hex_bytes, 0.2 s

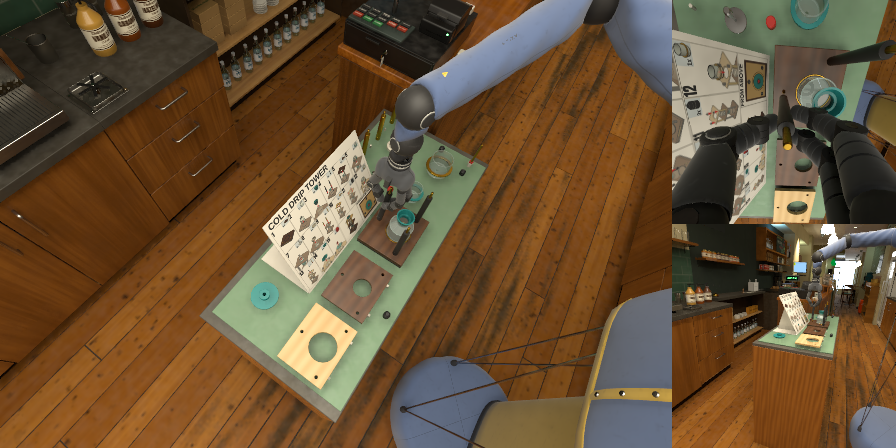R 218 879 560, 2 100 0, 83 -2 -56, 6, tips 0 -17 176, 15 17 178, -15 7 177. Base. Camera 1910, 7 88 47, 100 -8 0

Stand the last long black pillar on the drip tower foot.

865804830800800800FFF800800800800800800800800800800800800
